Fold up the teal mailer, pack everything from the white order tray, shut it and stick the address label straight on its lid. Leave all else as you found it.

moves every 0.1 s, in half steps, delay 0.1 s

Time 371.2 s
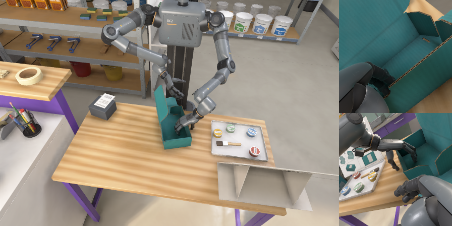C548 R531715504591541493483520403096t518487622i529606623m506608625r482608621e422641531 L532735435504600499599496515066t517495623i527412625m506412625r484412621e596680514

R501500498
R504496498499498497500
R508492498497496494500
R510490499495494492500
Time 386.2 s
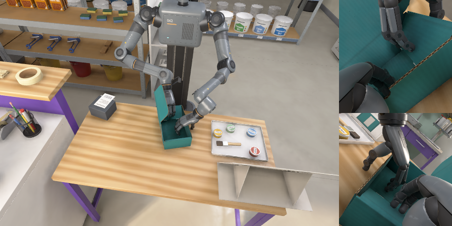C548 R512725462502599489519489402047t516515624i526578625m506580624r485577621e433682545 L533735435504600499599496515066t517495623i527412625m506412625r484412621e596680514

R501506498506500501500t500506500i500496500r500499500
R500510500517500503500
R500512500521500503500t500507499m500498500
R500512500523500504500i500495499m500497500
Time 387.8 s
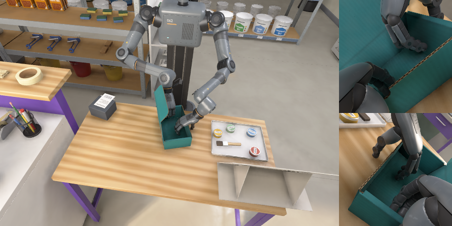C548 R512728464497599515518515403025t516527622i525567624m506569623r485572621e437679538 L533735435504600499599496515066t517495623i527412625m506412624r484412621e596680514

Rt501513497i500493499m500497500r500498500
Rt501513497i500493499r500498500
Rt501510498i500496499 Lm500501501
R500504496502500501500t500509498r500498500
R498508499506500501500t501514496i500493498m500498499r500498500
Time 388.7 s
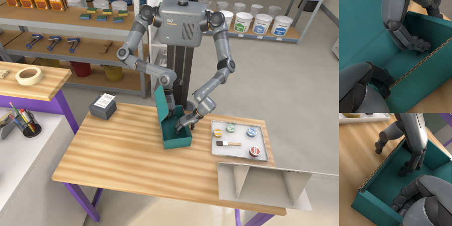C548 R512729464497597523518523404020t515529622i525565624m506567623r486567621e439678536 L533735435504600499599496515066t517495623i527412625m506412624r484412621e596679514

R498524503511500502500r500498500e505496491
hold
Rt504517495r500498499
hold
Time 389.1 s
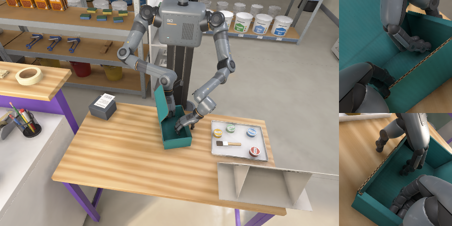C548 R512729464496596527518527405020t515528623i525564623m506566623r486565621e440677534 L533735435504600499599496515066t517495623i527412625m506412625r484412621e596680514

hold
R498514503t504526491i499488497m500495499r500498500
R498508503503500502500t505530489i499486496m500493499
R498508503t505531488i499485495r500497500
R499508502i499485495m500492498r500496499 Lm500501501
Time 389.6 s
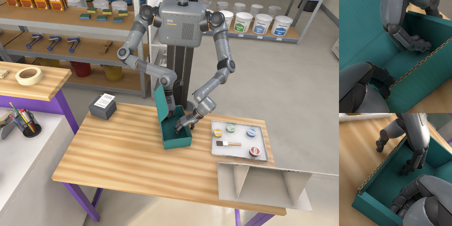C548 R512729464496596527518527405018t515529623i525563623m506565623r486564620e439677534 L532735435504600499599496515066t517495623i527412625m506412624r484412621e596680514

Rt505529488i499485495m500493498r500496499
Ri499486495m500494498
Rt504523490i499486495
Rt504524490m500495499
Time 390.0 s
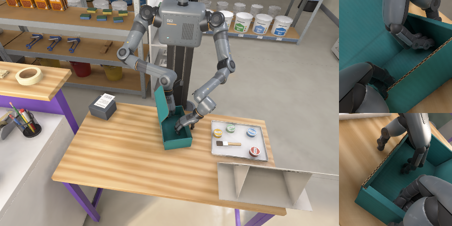C548 R511729465496596528518528406005t516537621i525558622m506559622r486560620e439677534 L533735436504600499599496515066t517495623i527412625m506412625r484412621e596680514

Rt504525490i499486495r500499500
Rt504526489i499485495m500495498
hold
R499510497
R499514497502498501500
R499518497
R498520499504500500500
R498524499
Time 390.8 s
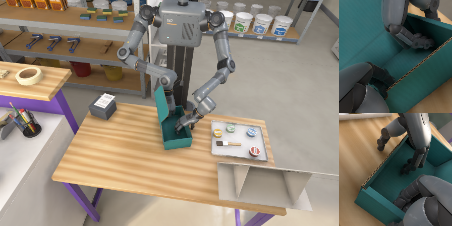C548 R512729465495596527518528406004t515536622i524557623m506558622r486559620e440677534 L533734436504600499599496515066t517495623i527412625m506412625r484412621e596680514

R498526499
Rt505528488i499487495m500496499r500499500 Lm499500500
hold
hold
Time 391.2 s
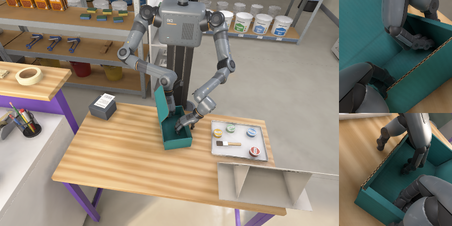C548 R512730465496596528518528406004t515536622i524556623m506557622r486559620e440677534 L533734436504600499599496515066t517495623i527412625m506412625r484412621e596680514

hold
R497526501508500502500
R497528501512498503500
R497530501514498504500
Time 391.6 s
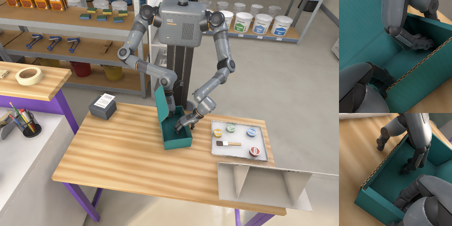C548 R512730465496596529518529406004t515535622i524556623m506557622r486558620e440677534 L533735436504600499599496515066t517495623i527412625m506412624r484412621e596680514

R497530501514500504500 Li500501500
R497532501517500503500t506529487r500499500
R497532501517500503500
hold
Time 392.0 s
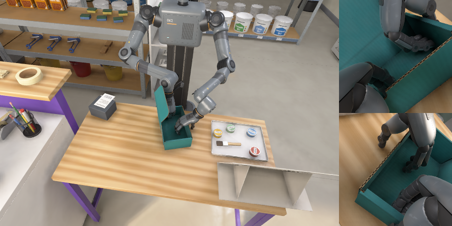C548 R512730465494593536517536408005t515534622i524555622m506557622r486558620e443676531 L533735436504600499599496515066t517495623i527412625m506412624r484412621e596680514

hold
R499524502503500502500
R500516500500500500500 L502508497
R502512501498498499500 L502490497
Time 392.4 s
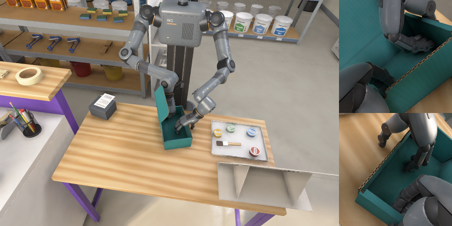C548 R512730465494593536517536408005t515534622i524555622m506557622r486557620e443676531 L533735436504600499599496515066t517495623i527412625m506412624r484412621e596680514

R503506499497500501500 L504470498
R503506499499500502500i499489495r500498500 L502454497
L503450499
L502452501
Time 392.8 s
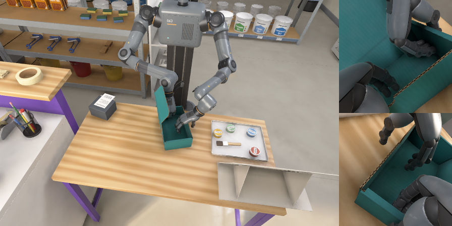C548 R512730464495595532517532407005t515535622i524556623m506557622r486557620e442677533 L533729436505600500599495515066t517495623i527413625m506412625r484412621e598679513

L502454504
L515454509
L529452517
L534454520
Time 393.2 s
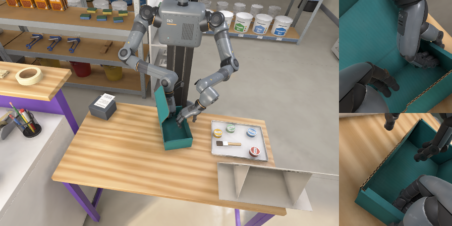C548 R512730464495595532518532407005t515535622i524556622m506557622r487557620e442676533 L535718437505600500599495515066t517495623i527413625m506412625r484412621e601677513

L534458518
L522474510
hold
hold
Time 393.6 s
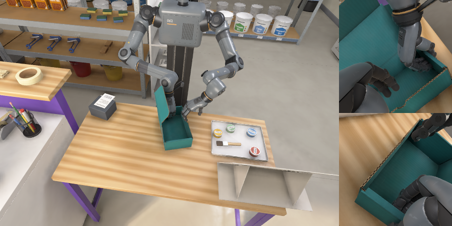C548 R512730464495595532518532407005t515535622i524556622m506558622r487557620e442676533 L541709441505600500599495515066t517495623i527413625m506412625r484412621e608676515

hold
Ri499487495m500496498r500497499
hold
hold
L499502497
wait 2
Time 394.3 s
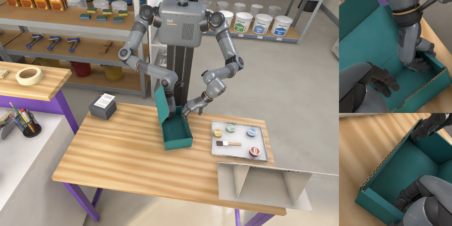C548 R512730464495595532518532407005t515535622i524556623m506558622r487557620e442676533 L541709441505600500599495515066t517495623i527413625m506412625r484412621e608676515

hold
Lt505498501i500496500m500499500
Lt529483500i502485497m500490501r500496500
Lt551458488i504462487m500467498r499485499
L501502498t551435470i505456479m500453490r497465493
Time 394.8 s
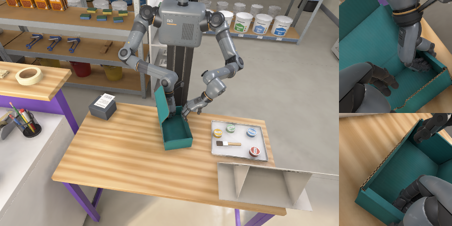C548 R512730464495595532518532407005t515535622i524556623m506558622r487557620e442676533 L541709441505600500599495515066t535487625i528403623m506406626r484410621e608676515

Lt522425456i504467480m500454481r495452479
Lt492440461i502484487m500468479r496462478
Lt483466477i501492493m500483486
Lt488489495i500497498m500495495
